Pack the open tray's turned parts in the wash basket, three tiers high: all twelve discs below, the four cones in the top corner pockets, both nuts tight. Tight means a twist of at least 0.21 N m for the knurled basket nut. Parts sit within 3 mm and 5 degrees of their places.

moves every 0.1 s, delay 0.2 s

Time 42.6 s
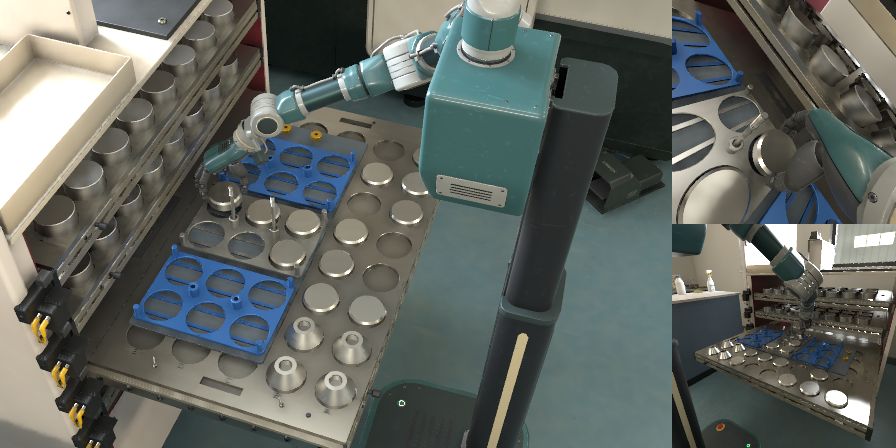C547 R438833583498600499401498489068t515505625i524588625m506587625r490542556l478541551e539751592

hold
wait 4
R502498498
hold
hold
hold
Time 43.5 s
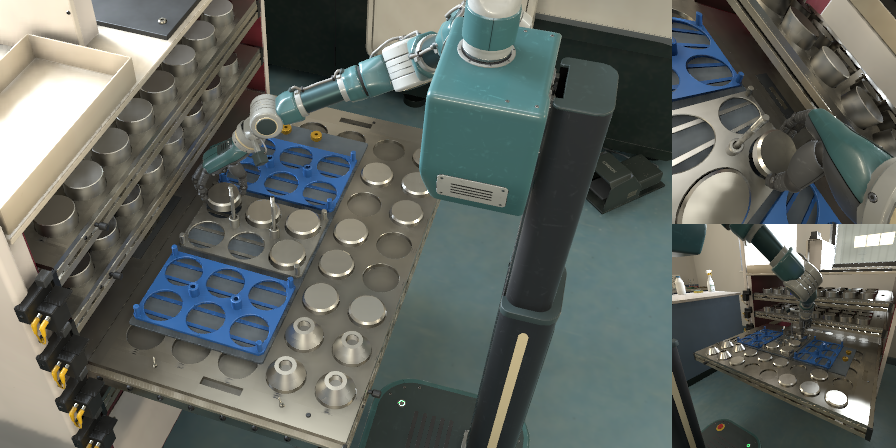C547 R438832583498600499401498489068t515505625i524588625m506587625r490542556l478541551e539751591

R500504500
R499509501
R499511500
R499510500
R501508499
R501506499t503530497i498485499m500487498r500501500
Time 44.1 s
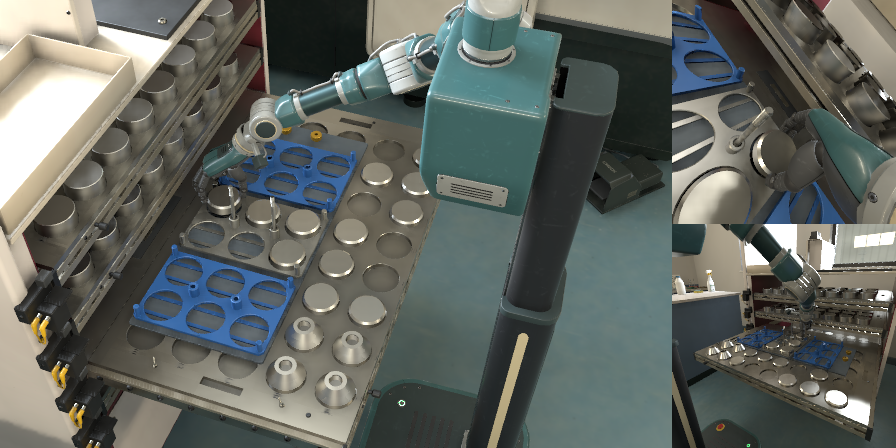C547 R438836583498600499401498489068t515505625i524588625m506587625r490542556l478541551e537752590

R501503498t501510500i499495500m500495500r500501500
Rt500499500i500501500m500501500r500499500
Rt500499500i500501500m500501500r500499500
Rt500499500i500502500m500502500
Rt500499500i500502500m500502500
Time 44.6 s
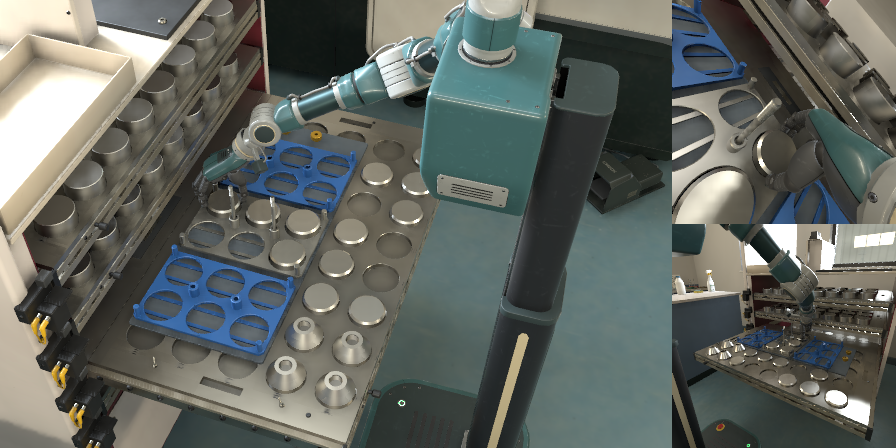C547 R437839584498600499401498489072t515502624i524590625m506588625r490542556l478541551e536753588

Rt500495500i500505500m500506500r500500501l500499501
Rt500494500i500507500m500508500r500498503l500499504
Rt500496500i500504500m500506500r500499506l500499503
Rr500499504l501499506
Rr500500503
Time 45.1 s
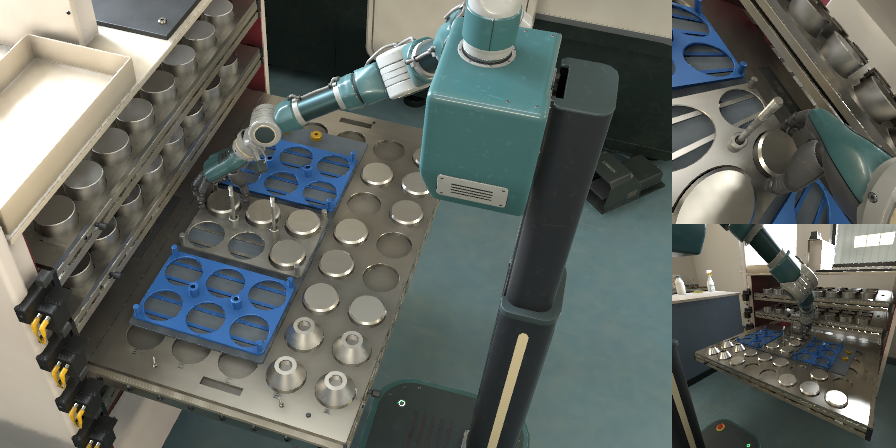C547 R438839583498600499401498489085t515497624i524597625m506596625r490541558l478540554e536753588

Rr500500502l501499504
Rr500500502l500500502
Rr500500502l500500501
R501498499r500500502
R504490500501499500500r500500502
R509483502501498500500t500501500
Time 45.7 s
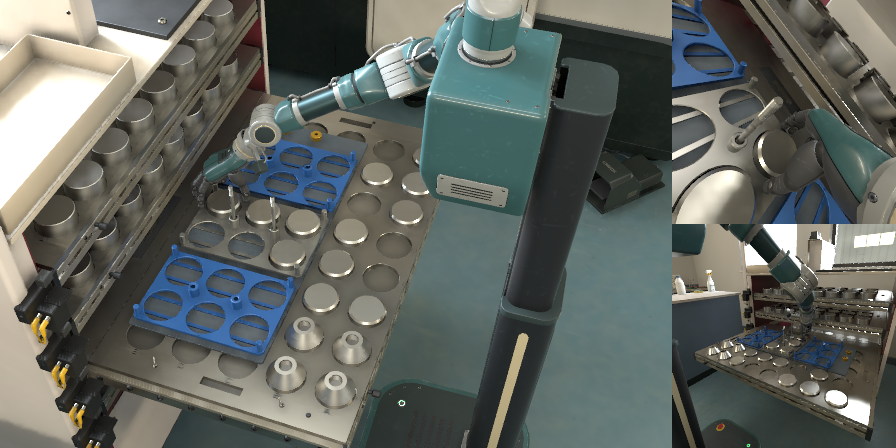C547 R438839584498600499401498489086t515496624i524597625m506597625r490540564l479539559e536753588

R525482507500493500500
R541486511500488500500e532480530
R552490515500484500500e537476531
R555492515499481500500
R553494515499480500500
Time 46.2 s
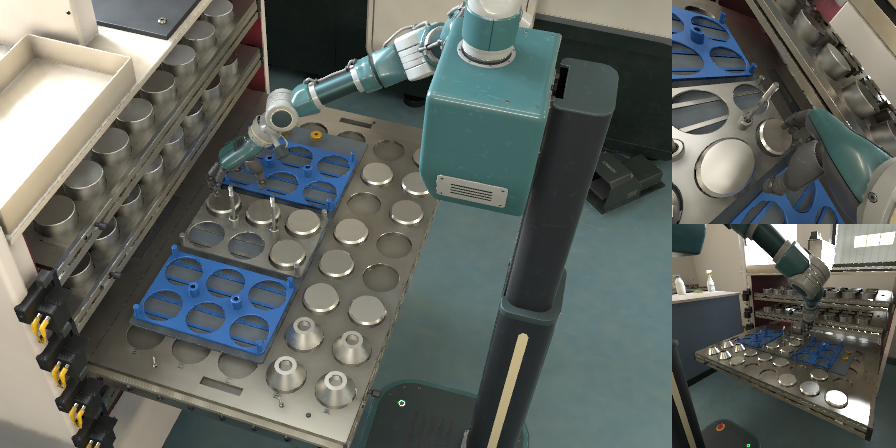C547 R449832587498600500403498477085t515497624i524597625m506597625r490540566l479539559e545748597

R550495514500479500500
R548496514500479500500
R548497514499479500500
R548499514499480500500
R547500514500480500500
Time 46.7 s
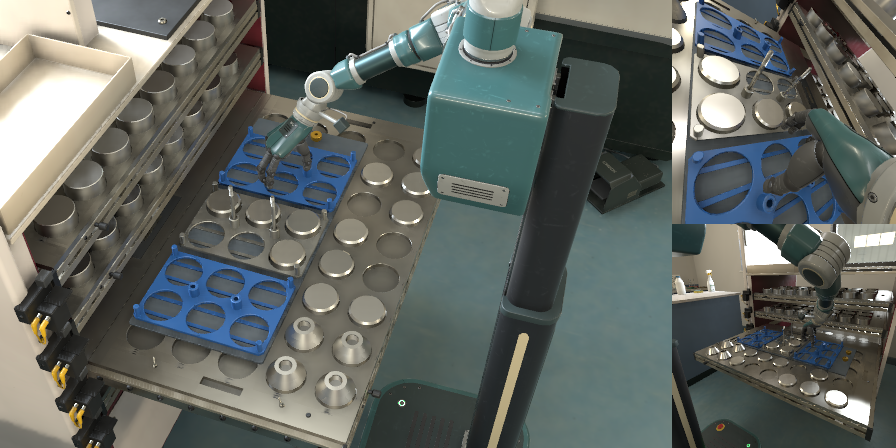C547 R476830596498600500417498444085t515497624i524597625m506597625r490540566l479539559e563739606

R547501514500479500500
R549502515500479500500
R551504515500480499500
R553505516501480499500
R551507515500482500500
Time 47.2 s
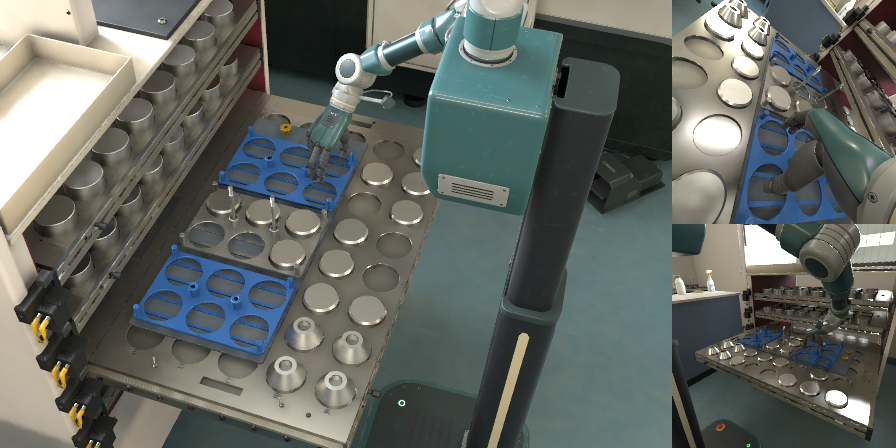C547 R501831604498600499443498418085t515497624i524597625m506597625r490540566l479539559e574734608

R547508515500485500500e508494502
R535510510500489499500
R522509506500493499500
R511506501
R504502500
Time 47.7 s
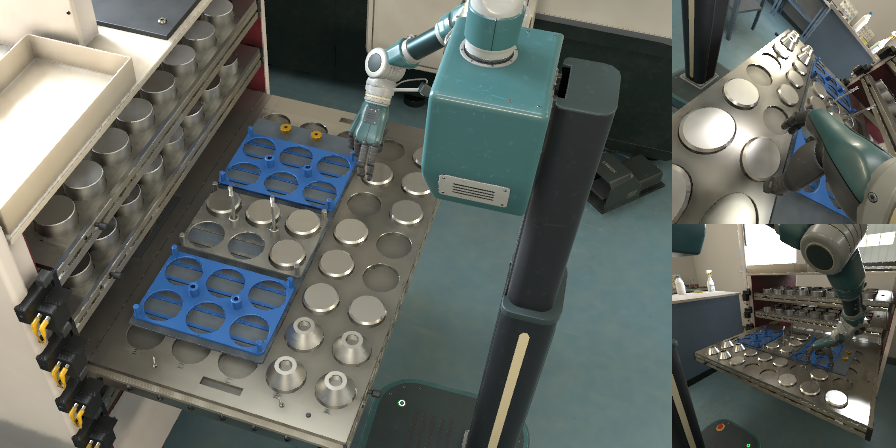C547 R523835611498600499466498406085t515497624i524597625m506597625r490540566l479539559e580730609

R501500499501500500500
hold
hold
hold
R499506500
R499513500500500499500
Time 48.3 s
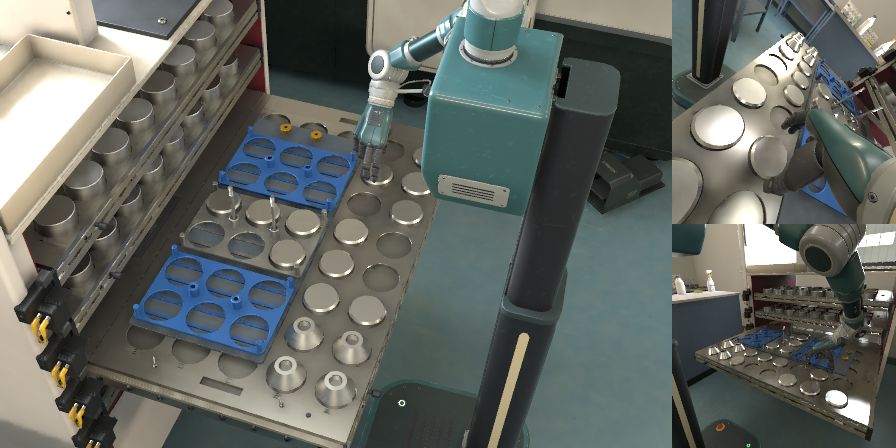C547 R525837611499600499468498405085t515497624i524597625m506597625r490540566l479539559e580731609

R500517500
R500515500t500502500i499498500m500498500
R500511499t500505501
R500506499t500501500
R501502499
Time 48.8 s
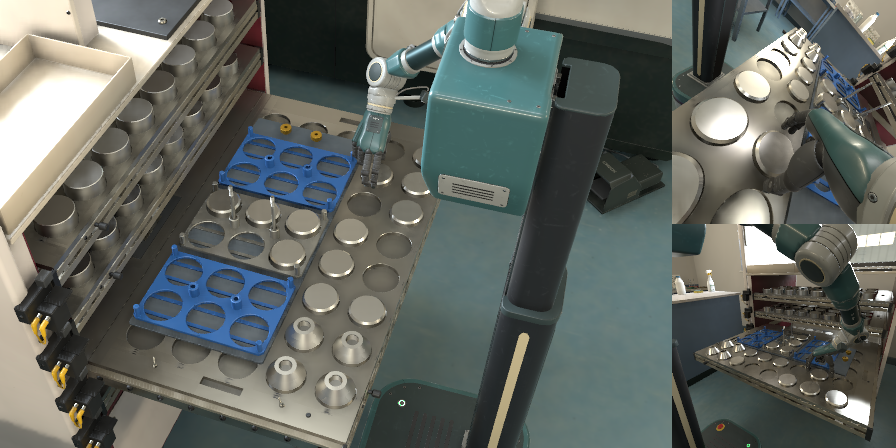C547 R525843612500600499468498405084t515498624i524596625m506597625r490540566l479539559e577737606

R501501499
hold
Rt500502500i500497500m500497500
Rt500508500i500491500m500491500
R501501499t500502500i500499500m500499500
Rt500515501i500494501m500494500r500500499l500500499
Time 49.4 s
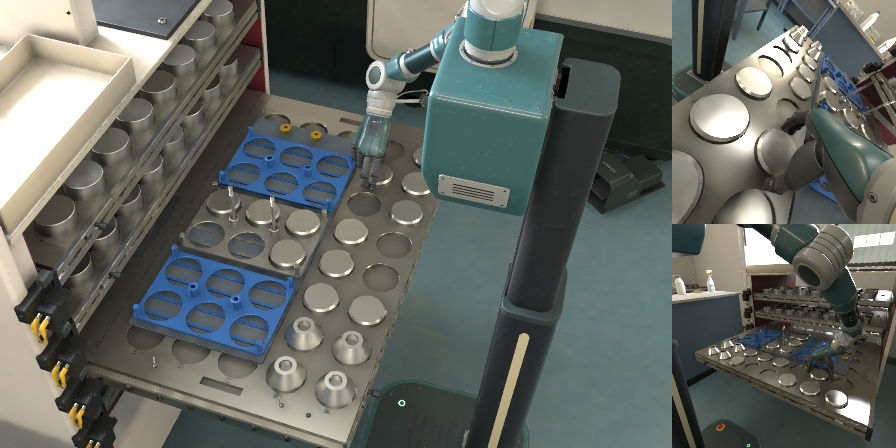C547 R525844612500600499468499405080t515499624i523594625m506595625r490540566l479539559e576738605

Rt501528499i499488501m500489499r500500497l500500497
Rt502538496i499482500m500484498l501500497
Rr500500497
Rt502536494i499480499m500483498r500500497l501501498
Rl501501498
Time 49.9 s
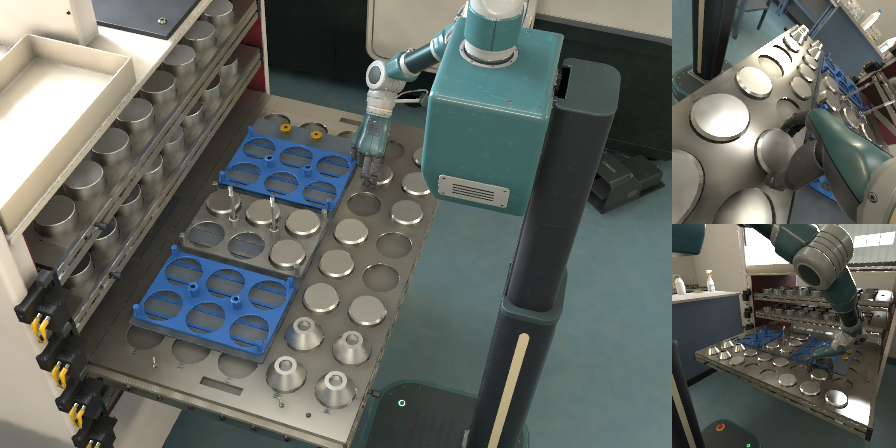C547 R525844612500600499468499405069t515506625i524590626m506589625r490540563l479539557e576738605

Rr500500497l500500498
R501500498r500500497l500500498
R501491498
R499479497t503536494r500501498l500501498
R494463494500502500500
R489453488500504500500
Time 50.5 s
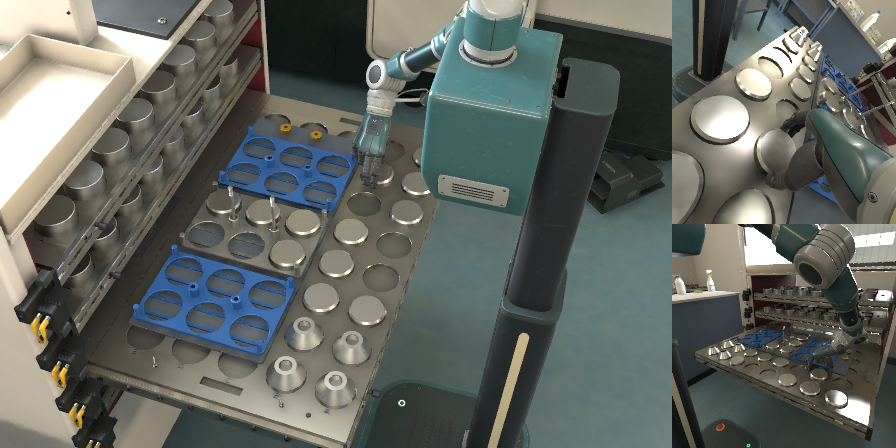C547 R525842612500600499468499405068t515506625i524590626m506588625r490540558l479540553e577737606

R480449482500506500500r500501499l500501499
R474452477500506500500e503467512
R468457472500507501500e499475509
R465462470500508501500i498480499r499501499e496484506
R463466468499508500500e493493504
